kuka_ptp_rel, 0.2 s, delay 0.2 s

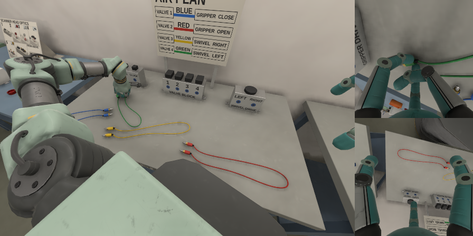R joints 123 31 -76 105 -106 140 121, 363 -121 385, 0 0 -100, 0 100 0, 142, tips 0 -82 147, 71 41 147, -71 41 147. L joints 107 83 -126 86 -130 77 -122, 400 680 15, 11 33 -94, -31 -89 -34, 19, tips 0 -28 103, 12 -2 143, -12 -2 143. Torso joints 305. Base. Head 36 49. Camera 87 49 536, 52 39 -76, 59 -80 0

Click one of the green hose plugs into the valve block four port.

L: PTP_REL {A1 2.01, A2 0.94, A3 1.28, A4 3.02, A5 -2.26, A6 4.70, A7 -1.32}
L: GRIP(3.8)
